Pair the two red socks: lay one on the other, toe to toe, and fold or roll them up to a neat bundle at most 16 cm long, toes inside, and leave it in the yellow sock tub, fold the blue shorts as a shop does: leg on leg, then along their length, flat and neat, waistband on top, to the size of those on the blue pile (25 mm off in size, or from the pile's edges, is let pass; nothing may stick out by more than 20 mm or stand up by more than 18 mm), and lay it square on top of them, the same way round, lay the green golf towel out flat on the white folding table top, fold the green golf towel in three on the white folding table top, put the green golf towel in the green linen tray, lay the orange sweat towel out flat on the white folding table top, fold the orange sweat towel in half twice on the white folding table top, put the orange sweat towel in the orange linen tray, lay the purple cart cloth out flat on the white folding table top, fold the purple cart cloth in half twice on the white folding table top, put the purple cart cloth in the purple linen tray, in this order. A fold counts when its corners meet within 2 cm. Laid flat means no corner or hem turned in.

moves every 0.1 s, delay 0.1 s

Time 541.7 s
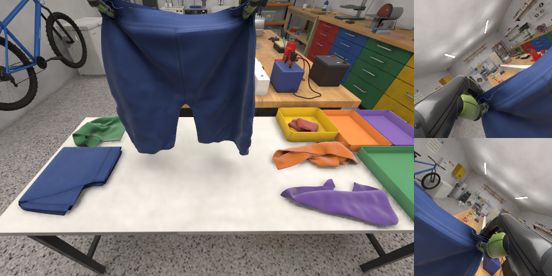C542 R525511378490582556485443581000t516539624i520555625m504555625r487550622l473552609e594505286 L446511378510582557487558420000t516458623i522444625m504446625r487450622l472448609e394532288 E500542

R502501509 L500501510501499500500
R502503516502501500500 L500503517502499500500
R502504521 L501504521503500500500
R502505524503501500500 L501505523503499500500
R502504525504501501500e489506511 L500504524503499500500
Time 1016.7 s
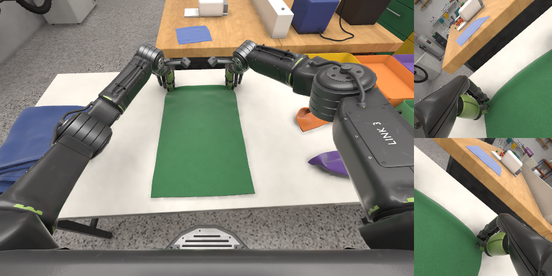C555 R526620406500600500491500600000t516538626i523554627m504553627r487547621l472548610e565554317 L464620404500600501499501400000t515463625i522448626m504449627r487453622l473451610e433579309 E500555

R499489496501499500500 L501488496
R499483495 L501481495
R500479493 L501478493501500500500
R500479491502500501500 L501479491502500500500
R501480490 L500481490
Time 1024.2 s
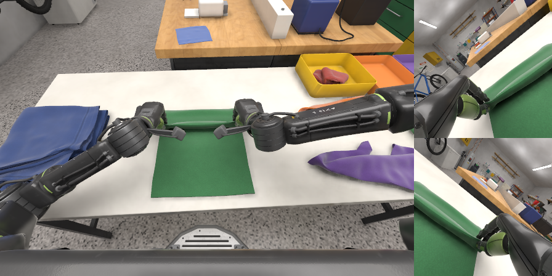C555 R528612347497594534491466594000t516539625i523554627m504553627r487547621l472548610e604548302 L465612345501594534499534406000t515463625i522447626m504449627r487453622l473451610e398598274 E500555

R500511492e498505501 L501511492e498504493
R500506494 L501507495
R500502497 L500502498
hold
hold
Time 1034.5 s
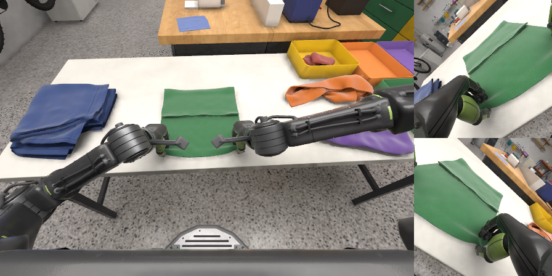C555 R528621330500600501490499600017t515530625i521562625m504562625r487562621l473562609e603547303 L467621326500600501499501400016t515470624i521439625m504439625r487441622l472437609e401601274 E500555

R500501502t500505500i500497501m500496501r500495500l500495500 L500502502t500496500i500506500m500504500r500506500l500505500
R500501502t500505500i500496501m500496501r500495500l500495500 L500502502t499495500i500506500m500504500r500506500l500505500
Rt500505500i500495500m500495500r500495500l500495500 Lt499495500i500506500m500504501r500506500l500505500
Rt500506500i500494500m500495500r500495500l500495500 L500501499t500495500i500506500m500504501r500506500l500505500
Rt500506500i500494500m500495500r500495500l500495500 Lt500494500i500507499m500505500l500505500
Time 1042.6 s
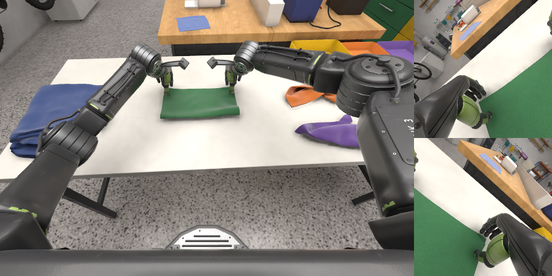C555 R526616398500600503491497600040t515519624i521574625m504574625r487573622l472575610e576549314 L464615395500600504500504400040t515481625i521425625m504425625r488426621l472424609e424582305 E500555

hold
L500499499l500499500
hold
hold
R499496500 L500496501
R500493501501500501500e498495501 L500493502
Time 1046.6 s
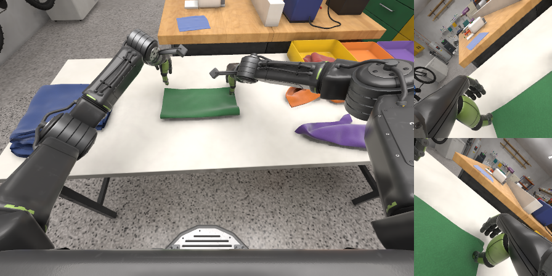C555 R526617401498598521491479597046t515516625i521577625m504577625r487578622l472579610e580550313 L463605401501599510499510401046t515484624i521423625m504423625r488422621l473420609e425578307 E500555

R500499504
R500499504
R500499503
R500500502
R500500501500501499500
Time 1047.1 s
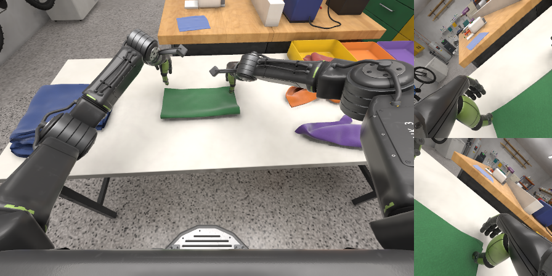C555 R526617403498598521491479597047t515515625i521577625m504577625r487578622l472579610e579551314 L463605401501599510499510401046t515484624i521423625m504423625r488422621l473420609e425578307 E500555

R500499500t499501499
R500499500t499502499
hold
hold
Rt500501500
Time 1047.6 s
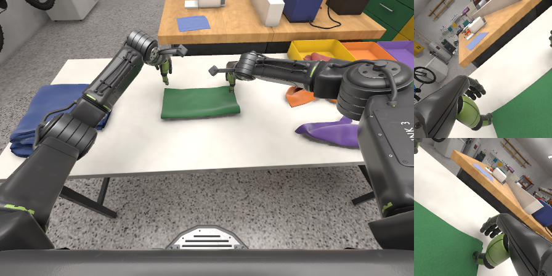C555 R526617404499598520491480597046t515517624i521577625m504577625r487578622l472579610e577551314 L463605401501599510499510401046t515484624i521423625m504423625r488422621l473420609e425578307 E500555

hold
R500495499t500501501
R500492499499499500500
R500488500498499500500
R500485500497500500500t500499500
R500483500497500500500
R500482500497500500500
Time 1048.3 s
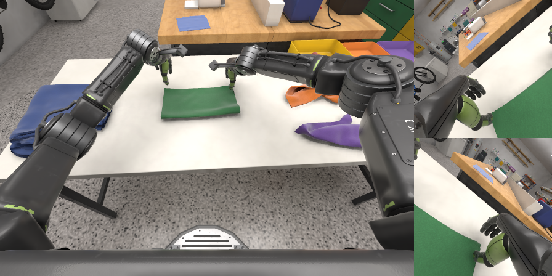C555 R526613404499598518490482598045t515517625i521577625m504577625r487578622l472579610e577549314 L463605401501599510499510401046t515484624i521423625m504423625r488422621l473420609e425578307 E500555

R500482501497500500500
R500482501497500500500e494491501
R500484501498500500500e494492501
R499486501498500500500e493494501
R500491501
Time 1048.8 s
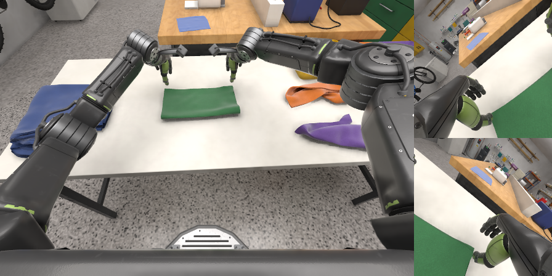C555 R526604405498599513490487599046t515516624i521577625m504577625r487578622l472579610e575544315 L463605401501599510499510401046t515484624i521423625m504423625r488422621l473420609e425578307 E500555

R500492501
R501496500
hold
hold
hold
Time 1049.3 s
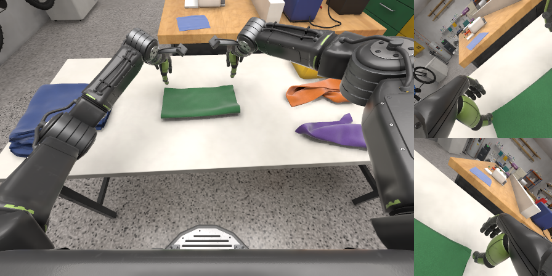C555 R526601406498599511490489599046t515516624i521577625m504577625r487578622l472579610e574542315 L463605400501599510499510401046t515484624i521423625m504423625r488422621l473420609e425578307 E500555

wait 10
R497501497498499499500 L503499498498500500500
R493503495497498499500 L506500497497500500500
R490506494495498500500 L508501496496501500500
R490508493494497499500 L509504495495501501500
R489511493494497499500 L510506496494501501500
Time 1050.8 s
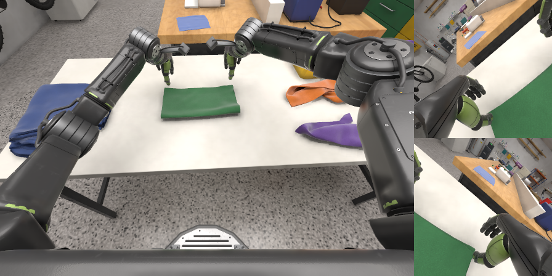C555 R524602404499600506488494599046t515516624i521577625m504577625r487578622l472579610e572543315 L465605400501600506499506400046t515484624i521423625m504423625r488422621l473420609e427577308 E500555

R490513493495498499500 L509507496494500500500
R491513494495498499500 L508508496495500500500
R494513495495498499500 L505510497496500500500
R496515496496499499500 L504512497496500500500
R497515497497500499500 L503513497497500500500
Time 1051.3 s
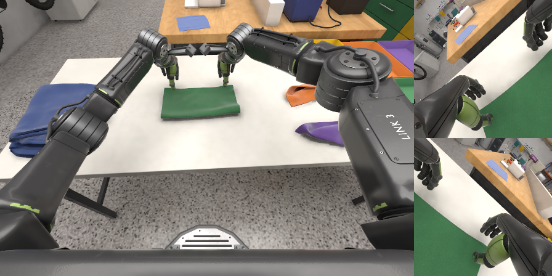C555 R518610401501600496483505599046t515516624i521577625m504577625r487578622l472579610e565548316 L470610398500600496498496400046t515484624i521423625m504423625r488422621l473420609e432576310 E500555

R498513497498500500500 L502513498498500500500
R500511498499500500500 L501512498498501500500
R500509498499500500500 L501509498
R500505498 L500506499
R501502498 L500503499
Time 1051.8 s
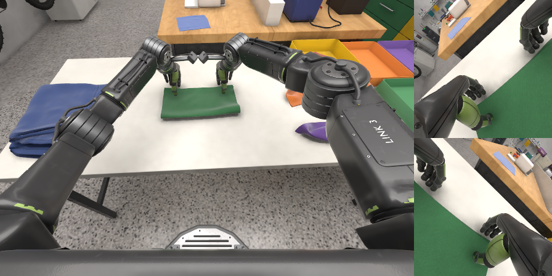C555 R517617400502600491483509598046t515516624i521577625m504577625r487578622l472579610e561553316 L471617397500600491497491400046t515484624i521423625m504423625r488422621l473420609e434578309 E500555

hold
hold
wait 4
R500500498 L500500498
R500501498 L500501498
L500501499
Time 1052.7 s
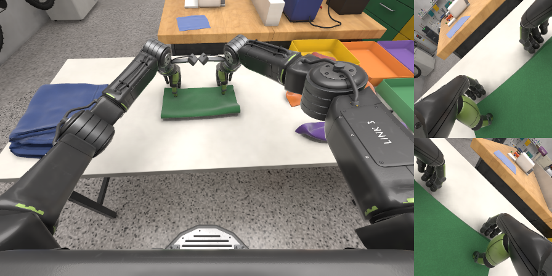C555 R518619400502600491483509598046t515516624i521577625m504577625r487578622l472579610e561553316 L471619397500600491497491400046t515484624i521423625m504423625r488422621l473420609e434578309 E500555

R501501498 L500501499
hold
R501501498
L500500499
R500500499 Lt501500501
hold
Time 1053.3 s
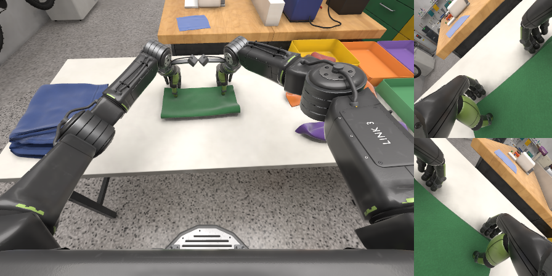C555 R518619400502600491483509598046t515517624i521577625m504577625r487578622l472579610e561554317 L471619397500600491497491400046t515484624i521423625m504423625r488422621l473420609e435578309 E500555

hold
hold
R501500498t500503500i500499500m500499500r500494500l500494500 L500500498t500497499i500501500m500501500r500506500l500506500
R501500496t500509499i500496500m500497500 L500500496t500492499i500503500m500502500
R501500495t501514498i500493499m500496499r500494500 L500500495t500494499i500504500m500505500l500504500
R501500496t501515498i500492499m500495499r500497500l500497500 L500500496t500496500i500504500m500505500l500502500
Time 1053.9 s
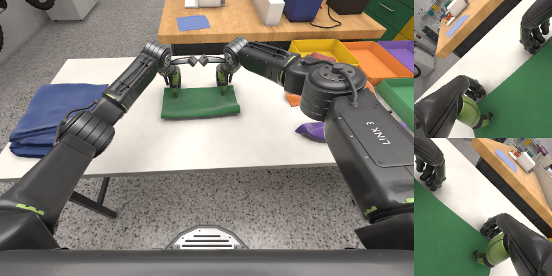C555 R518620400502600491483509598043t515518624i521576625m504576625r487574622l472575610e561554317 L471619397500600491497491400043t515481624i521424625m504424625r488427621l473425609e434579309 E500555

R501500496t501513498i500493499m500495499r500496500l500497500 L500500497t500497500i500504500m500505500r500504500l500504500
R501500496t501510498i500495499m500495499r500496500l500496500 L500500496t500497500i500504500m500505500
R501500496t500508498i500495499m500495499r500495500l500496500 L500501496t500497500i500504500m500505500r500505500l500505500
R501500496i500496500m500496500r500496500l500496500 L500501496t500497500i500504500m500505500r500504500l500504500
R501499496t500506499i500496500m500497500 L500500495t500491500i500509500m500505500r500504500l500505500
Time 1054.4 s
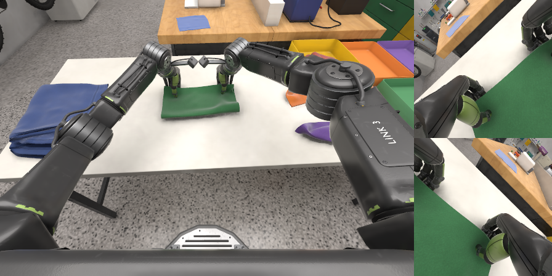C555 R518620398502600491483509598021t516532622i521567624m504570624r487568622l472570610e564553317 L471619395500600492497492400030t515476624i521430625m504431625r488432621l472430609e433580308 E500555

R501499496t500506499i500496500m500497500r500497500l500497500 L500500495t500497500i500504500m500505500r500505500l500505500
R500500496m500497500 L499500496t501491500i500507500m500505500l500505500
R501500496t500506499i500496500m500496500r500497500l500497500 L499501496t501496500i500505500m500505500r500505500l500506500
R501500495i500495499r500497500 L500501496m500505500r500505500l500506500
R501500495t501506499m500496499l501497500 L500501495t500495500i500506500m500506500l500506500
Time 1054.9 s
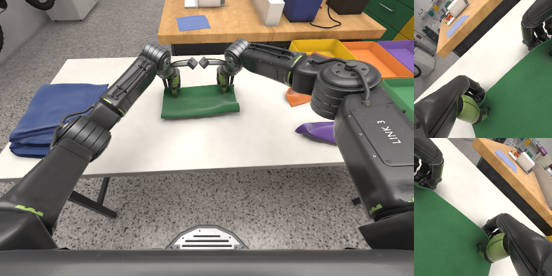C555 R518619397501600491483509598014t516536622i521564625m504566625r487563622l472565610e567552316 L471619393500600492497492400016t515469625i521438626m504438626r488439621l472439609e431581307 E500555

Rt501506498i500494499m500495499r500497500 Li500507500m500506500r500505500l500506500
R501501497t501507498l500498500 L499501497t501495500i500507499m500506499r500505500l500506500
Lt501493499i500509499m500507499r500505500l500506500
Ri500494499m500496499r500498499l500498500 Lt501492499i500503499m500507499r500505500l501506500
Rt500508498m500495499 Lt500497499m500506499r500505500
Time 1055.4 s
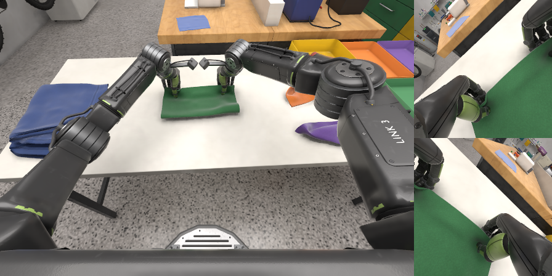C555 R518619396501600492483509598012t516536622i521562625m504565625r487560622l472562610e567552316 L471619393500600492497492400009t515467625i521442627m504444626r488446622l472447610e431581307 E500555

Lm500507499r500505500
Ri499494498r500499500l500499500 Lt500493498i499506498m500503498r500504500
Rt500509497i499493498m500495498r500498500l500499500 Lt501487497i499509498m500504498
Lt501481495i499511497m501504497
Lt502480494i499511496m501505497
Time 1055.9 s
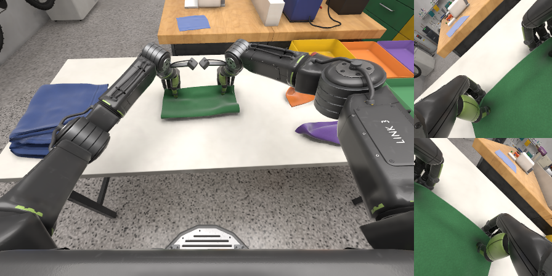C555 R518619396501600492483509598011t516536623i521561625m504563625r487558621l472560610e567552316 L471619393500600492497492400007t515467625i521443626m503447626r487452622l473451610e431582307 E500555

Lt502480494i499511496m501506497
hold
hold
R501497498 L499498498499499501500
R501493498 L499494498
R501488497l500499500 L500488497
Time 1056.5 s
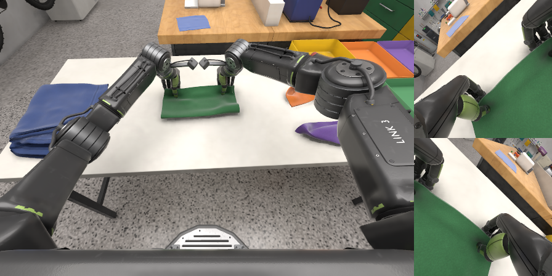C555 R518619396502600491483509598011t515537623i521561625m504563625r487557621l472560610e568552316 L471619392500600491497491400006t515465625i521443626m504447626r487452622l473451610e431581307 E500555

R501483496m500496499 L500483496
R501480495 L500480496
R501480494 L500480495
R500481493t501509497 L500481494
R500481492r500499500 L499482493
